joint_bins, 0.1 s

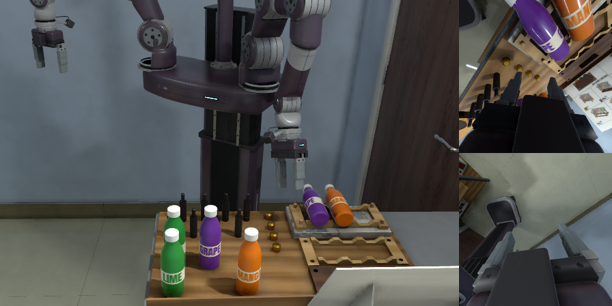R joints 65 21 3 115 0 41 -65, 213 -512 317, 0 0 -100, 0 -100 0, 94. L joints 49 22 49 127 -7 -41 111, 245 374 138, 32 25 -91, 38 85 37, 55. Torso joints 880. Base. Camera 1273 692 752, -80 -40 -44, -46 89 4

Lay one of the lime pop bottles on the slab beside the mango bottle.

128 128 128 128 128 128 128 255 107 126 126 128 144 134 107 150 128 128 128 128
